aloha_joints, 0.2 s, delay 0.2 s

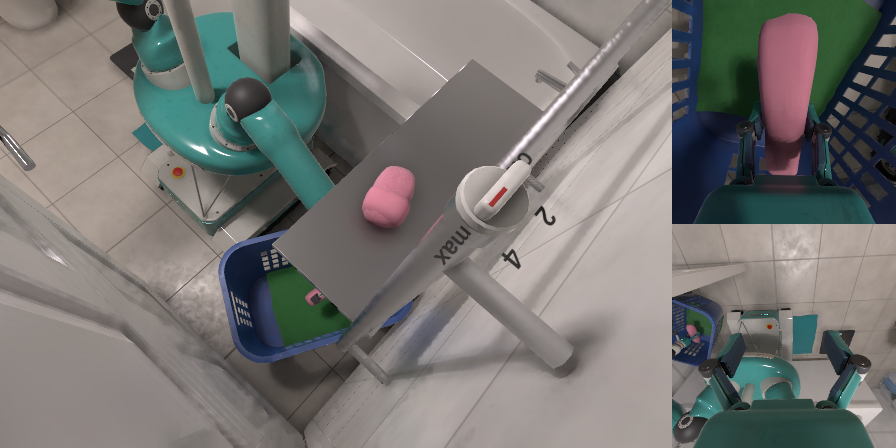R joints -12 28 71 -20 86 14, 524 -197 807, 0 0 -100, 0 -100 0, 96. L joints 86 85 62 9 23 -103, 115 570 133, 7 -17 -98, -16 -97 16, 45. Torso joints 233. Camera 437 723 1591, -33 -19 -93, -68 73 9
[1.498, 1.478, 1.085, 0.155, 0.400, -1.804, 0.47, -0.210, 0.481, 1.246, -0.342, 1.495, 0.250, 1.00, 0.233]

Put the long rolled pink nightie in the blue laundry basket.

[1.484, 1.754, 0.740, 0.130, 0.354, -1.773, 0.39, -0.210, 0.481, 1.246, -0.342, 1.495, 0.250, 1.00, 0.233]
